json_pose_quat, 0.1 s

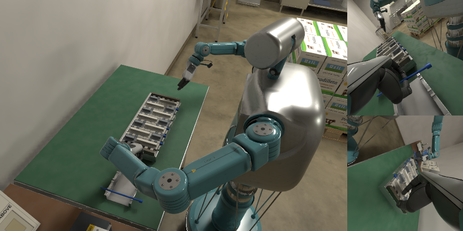R 442 -268 124, 42 0 -91, 0 100 0, 11, tips 16 29 124, 15 65 126, 6 44 74. L 472 228 48, -14 1 -99, 2 100 0, 0, tips 17 -36 106, 20 -51 107, 6 -44 63. Base. Camera 210 811 911, 17 -72 -67, -95 -30 8
{"right": {"position": [0.442, -0.268, 0.124], "rotation": [0.216, -0.001, 0.976, 0.001], "gripper": 0.011, "thumb": [0.016, 0.029, 0.124], "index": [0.015, 0.065, 0.126], "middle": [0.006, 0.044, 0.074]}, "left": {"position": [0.472, 0.228, 0.048], "rotation": [0.069, -0.010, -0.998, -0.002], "gripper": 0.000, "thumb": [0.017, -0.036, 0.106], "index": [0.020, -0.051, 0.107], "middle": [0.006, -0.044, 0.063]}, "base": [0.000, 0.000, 0.000]}

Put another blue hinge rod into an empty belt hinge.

{"right": {"thumb": [0.015, 0.028, 0.124], "index": [0.015, 0.065, 0.125], "middle": [0.006, 0.044, 0.073]}, "left": {"position": [0.467, 0.217, 0.061], "rotation": [0.069, -0.008, -0.998, -0.002], "thumb": [0.019, -0.040, 0.104], "index": [0.020, -0.048, 0.105], "middle": [0.006, -0.044, 0.064]}}
